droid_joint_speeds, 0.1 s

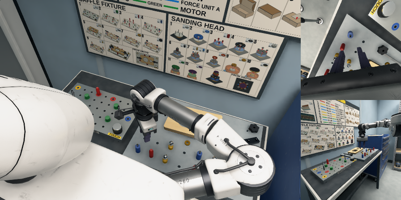R joints 68 105 -85 138 -77 82 -66, 562 16 131, 0 0 -100, 70 71 1, 34. Torso joints 555. Base. Camera 97 -208 887, 62 27 -74, 39 -92 0

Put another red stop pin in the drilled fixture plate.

[0.31, -0.11, -0.22, 0.20, -0.27, -0.09, -0.12, 0.69, 0.000, 0.000, 0.000, 0.00]
